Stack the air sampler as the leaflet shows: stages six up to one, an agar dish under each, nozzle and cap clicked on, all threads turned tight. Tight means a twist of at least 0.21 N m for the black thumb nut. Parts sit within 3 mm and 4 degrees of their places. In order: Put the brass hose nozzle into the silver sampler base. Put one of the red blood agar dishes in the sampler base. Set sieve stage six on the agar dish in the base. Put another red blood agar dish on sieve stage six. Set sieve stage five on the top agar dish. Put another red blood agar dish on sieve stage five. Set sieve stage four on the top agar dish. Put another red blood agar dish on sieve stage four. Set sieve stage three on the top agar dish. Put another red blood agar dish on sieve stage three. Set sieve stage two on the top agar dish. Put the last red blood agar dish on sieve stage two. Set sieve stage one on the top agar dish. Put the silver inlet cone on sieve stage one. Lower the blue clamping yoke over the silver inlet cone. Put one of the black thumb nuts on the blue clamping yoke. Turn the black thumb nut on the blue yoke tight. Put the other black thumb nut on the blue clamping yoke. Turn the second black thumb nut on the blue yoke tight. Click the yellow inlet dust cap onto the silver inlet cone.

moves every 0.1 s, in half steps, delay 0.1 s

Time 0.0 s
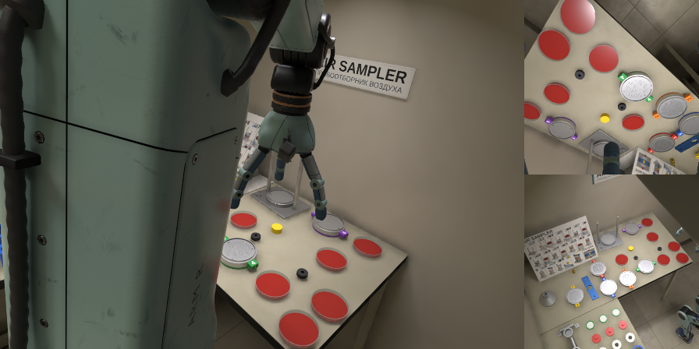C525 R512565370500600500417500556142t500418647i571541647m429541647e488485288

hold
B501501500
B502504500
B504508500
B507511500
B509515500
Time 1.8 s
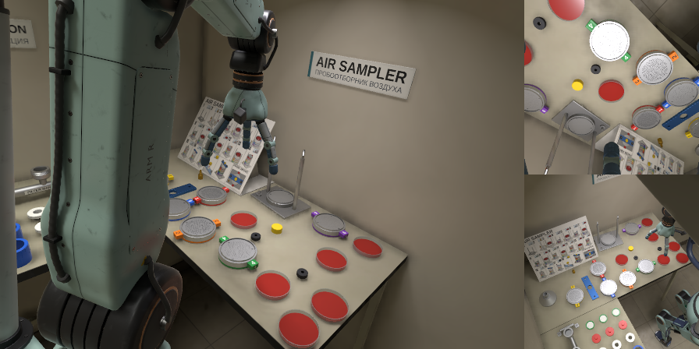C525 R494565409500600500417500556142t500418647i571541647m429541647e469485329

B522538500
B522538500
B521537500
B521535500
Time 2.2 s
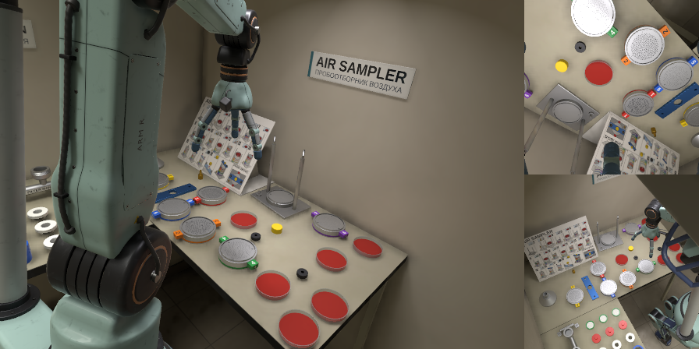C525 R485565429500600500417500556142t500418647i571541647m429541647e461485347

B520533501
B519531501
B517529500
B515526500
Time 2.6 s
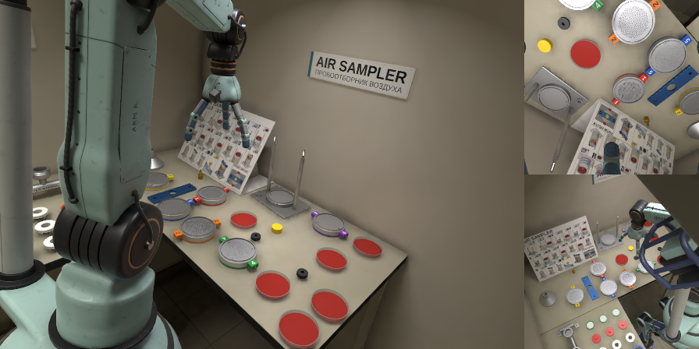C525 R478565444500600500417500556142t500418647i571541647m429541647e454485362

B513523500
B512520500
B510517500
B508513500
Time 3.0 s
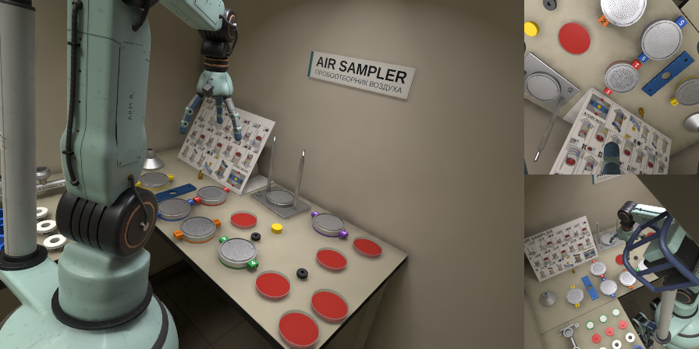C525 R472565455500600500417500556142t500418647i571541647m429541647e449485373

B505509500
B503505500
hold
hold
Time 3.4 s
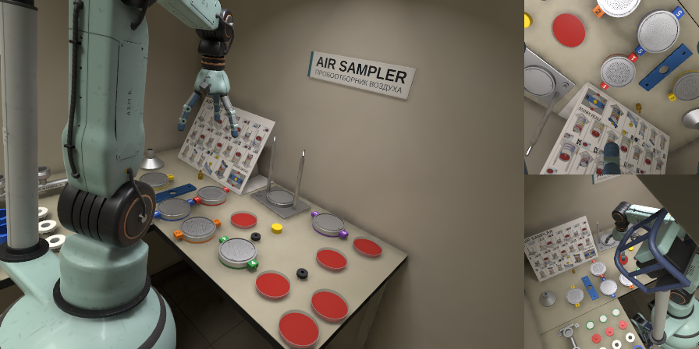C525 R470565459500600500417500556142t500418647i571541647m429541647e447485378

R499504502t500502500i498499500m502499500
R498506508t500512500i490494500m510494500
R496510513500498500500i490494500m510494500
R495514515t500510499i491495499m509495499
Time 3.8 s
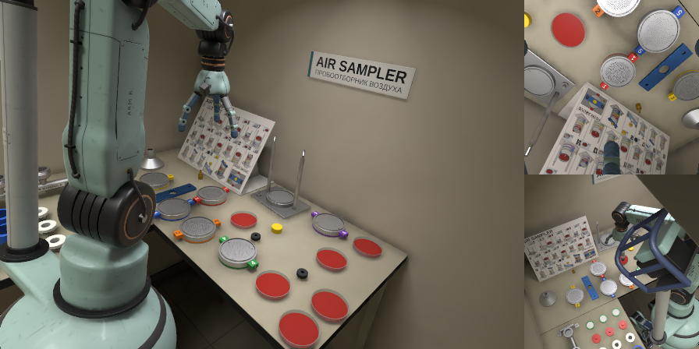C525 R470566460500600500417500556140t500422647i567539647m433539647e447485378

R496518520501498498500t500507499i491495499m509495499
R495522523501496498500t500506500i490495500m510495500
R493526529t500506500i489494500m511494500
R492528531502496501500t500506500i489494500m511494500
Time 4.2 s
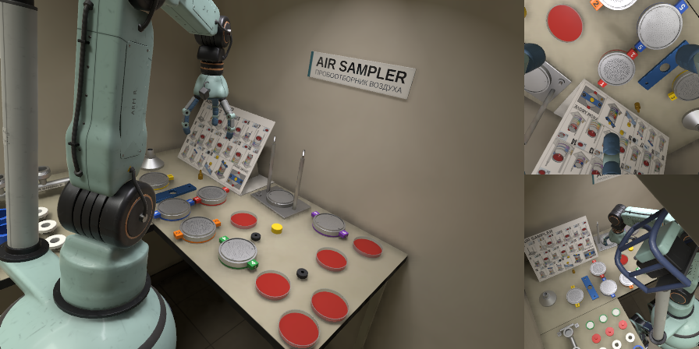C525 R469570464501600500416501554112t500434646i555532646m445532646e448485383

R491532535503496499500t500507500i490494500m510494500
R488534536503494499500t500508500i490494500m510494500
R487536540t500508500i490494500m510494500
R489536541503496499500t500509500i490494500m510494500
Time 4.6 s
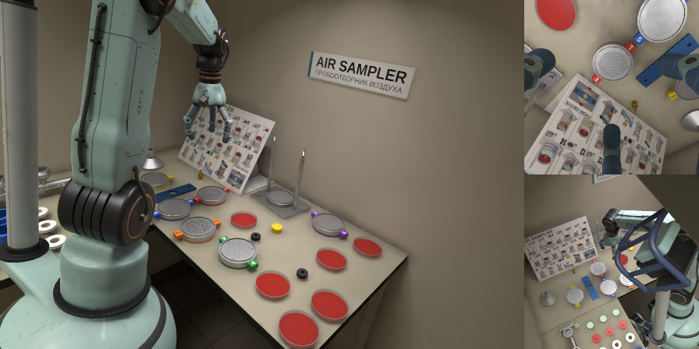C525 R467577472501600501414501551088t500442646i543525647m457525647e450487390

R489538541501494498500t500509500i490494500m510494500
R489536541501494498500t500511500i490494500m510494500
R489536541503496499500t500512500i490494500m510494500
R490536539503496499500t500512500i490494500m510494500
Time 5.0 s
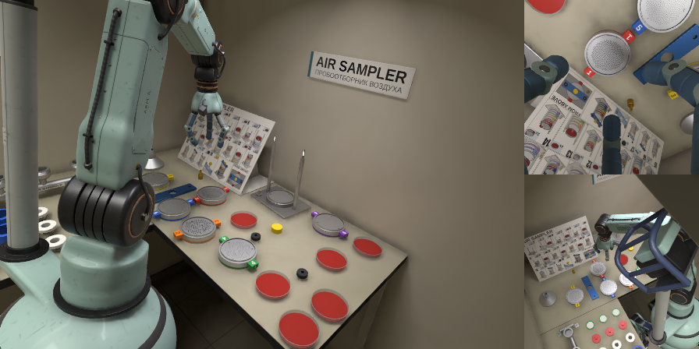C525 R465585481503600501412502547063t500454646i531518647m469518647e451490400

R490536539502494501500t500512500i496497500m504497500
R489536541502494501500t500512500i496498500m504498500
R489538541503494499500t500503500
R489536541t500509497i484491494m516491494
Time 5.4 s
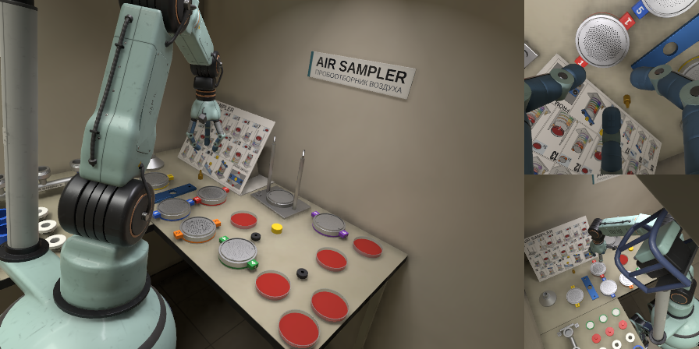C525 R462593490503600502410501544040t500469647i523513647m477513647e451494410

R488536538503496499500t500505500i499499500m501499500
R487536540503494499500t500513496i487492493m513492493
R490536539501494498500t500500501i507504502m493504502
R489538541501494498500t500498501
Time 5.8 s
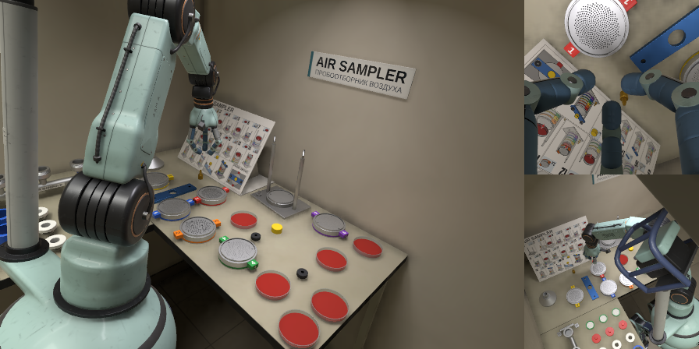C525 R460601498504600503409502541023t500477645i515509644m485509644e451499419

R489536541503494499500
R489536541503496499500
R490536539503496499500
R490536539503494499500
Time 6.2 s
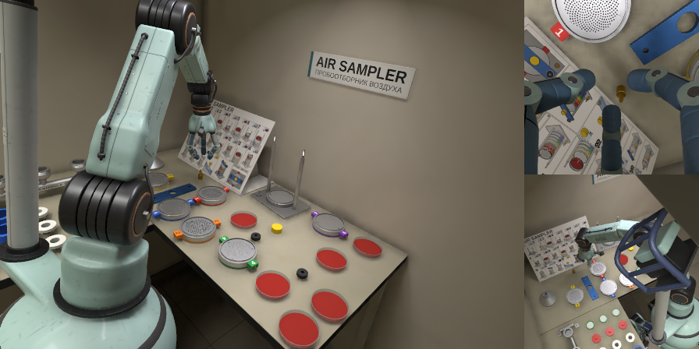C525 R458609507505600504407503537032t500476646i521512646m479512646e451505428

R489536541503494499500
R487536540501496498500
R487536540501496498500
R490536539503494499500
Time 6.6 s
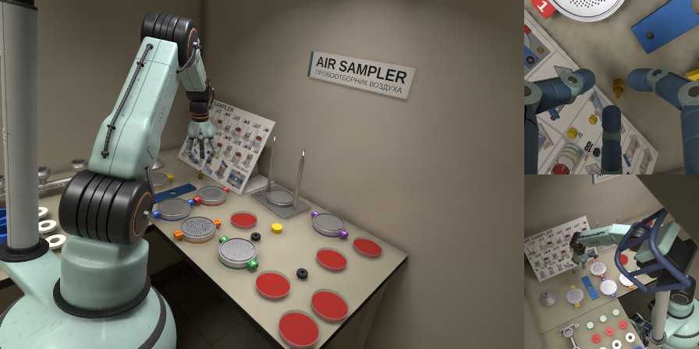C525 R455617516506600505406504533033t500475646i521512646m479512646e450513436

R491534535
R492530533503496499500
R492526531
R492524525500496500500
